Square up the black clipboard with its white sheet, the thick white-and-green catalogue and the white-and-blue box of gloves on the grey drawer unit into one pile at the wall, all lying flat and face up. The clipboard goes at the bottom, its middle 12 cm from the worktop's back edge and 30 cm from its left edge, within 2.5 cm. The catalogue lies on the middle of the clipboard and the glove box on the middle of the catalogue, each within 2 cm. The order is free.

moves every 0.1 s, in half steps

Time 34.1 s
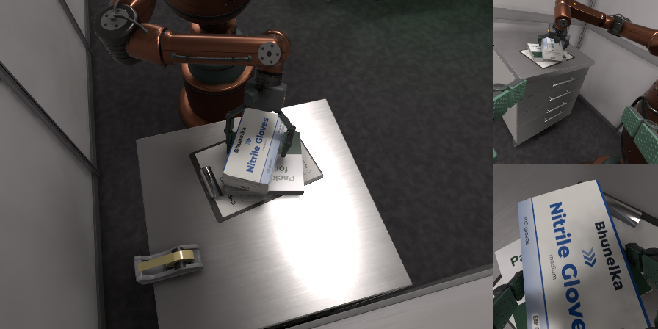C562 R505694364485582445403500526138e428635407 L562640519446533423417496556138e578678629

R499510494
hold
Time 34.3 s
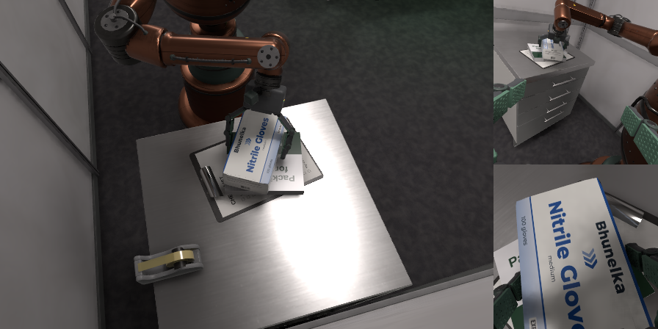C562 R505694363485582445403500526138e428636407 L562640519446533423417496556138e578678629

R500500500500500500473
hold
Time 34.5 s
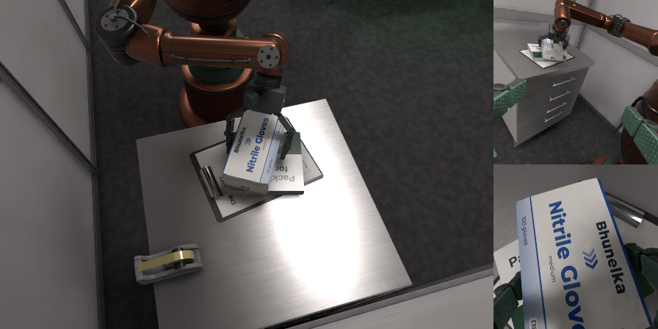C562 R505694363485582445403500526134e428636407 L562640519446533423417496556138e578678629

hold
hold
